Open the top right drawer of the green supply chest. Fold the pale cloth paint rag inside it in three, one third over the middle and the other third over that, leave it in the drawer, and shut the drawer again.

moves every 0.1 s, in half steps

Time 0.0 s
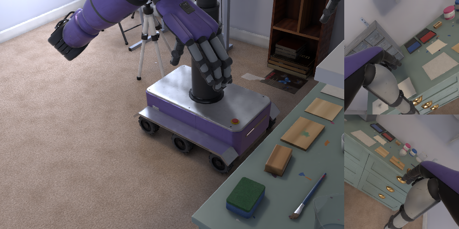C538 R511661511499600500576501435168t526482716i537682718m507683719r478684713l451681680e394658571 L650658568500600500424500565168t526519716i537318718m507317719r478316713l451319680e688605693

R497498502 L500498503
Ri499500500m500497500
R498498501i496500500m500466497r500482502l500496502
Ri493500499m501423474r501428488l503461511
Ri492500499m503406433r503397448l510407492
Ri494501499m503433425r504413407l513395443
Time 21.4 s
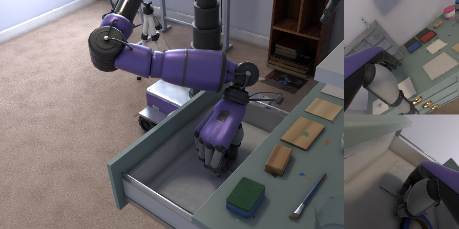C538 R529746481499599487435489425000t530563695i532597697m511575630r483571615l462568604e434651537 L650658569500600500424500565168t526519716i537318718m507317719r478316713l451319680e688605693

Rt500504501i500496501
Rt500504500i500495500
Rt500505500i500495500
Rt499505500i500495500
Rt500505499i500501500
Rt500505497i501496498m500501500
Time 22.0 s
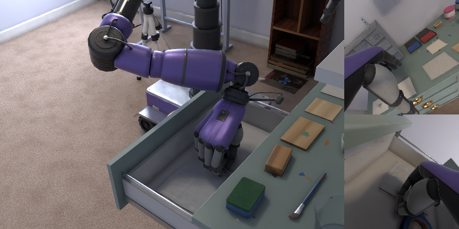C538 R528746481499599486435489425000t529567697i532592699m511576630r483571615l462568604e434650537 L650658569500600500424500565168t526519716i537318718m507317719r478316713l451319680e688605693

Rt501513494i502488494m500500496r500500496l501501497
Rt502520490i504480489m500499494r500500495l501501495
Rt502523490i504478488m500499494r500500495l502501495
Rm500500494r500500495l501501496
R498496501502500499500m500500494r499501495l501501496
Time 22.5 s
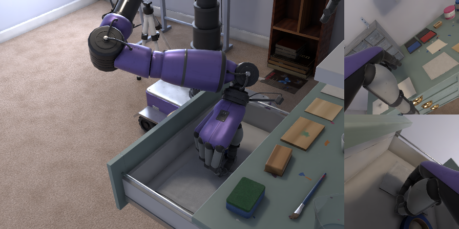C538 R528746481499599486435489425000t530569696i533591698m512575623r483571609l463570599e434651537 L650658569500600500424500565168t526519716i537318718m507317719r478316713l451319680e688605693

R497490500511500492500m500500494r499501495l500501496
R494484499522500483500m500500495r500501495l500501496
R491476494529500478500t502522489m500500495r500501495l500501496
R487470490529498475500i503478487m500500495r500501495l500501496
R481468482529498475500m500501496r499501496l500501496
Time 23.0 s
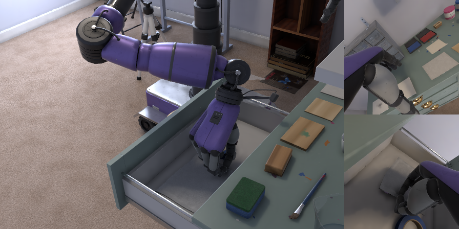C538 R528742481512599504435512425000t530569696i533591698m512576614r483572601l462572592e425640537 L650658569500600500424500565168t526519716i537318718m507317719r478316713l451319680e688605693

R472468473529498475500m500502497r499502497l500501497
R464470462526500475500m500502498l500501498
R457472453523500477500m500502498r500503499
R453480448517500482500i503478487
R453490448510500487500
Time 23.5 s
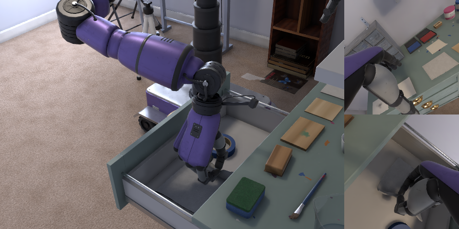C538 R521736472531591527440541431000t530569696i533591698m512579610r483575598l461573589e414623538 L650658569500600500424500565168t526519716i537318718m507317719r478316713l451319680e688605693

R456504455502500496500r499501499
R460514460494502502500
R467520470488502507500
R475520477488502507500
R486512488492502506500
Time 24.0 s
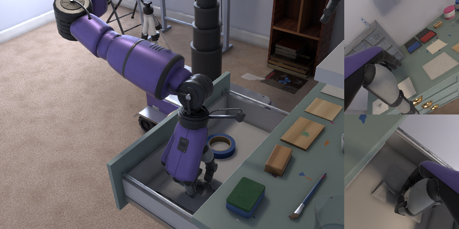C538 R512739463531591527441541431000t529569696i532591698m512579610r482575598l461573589e413622538 L650658569500600500424500565168t526519716i537318718m507317719r478316713l451319680e688606693

R493504498
R497498502497500502500
hold
hold
hold
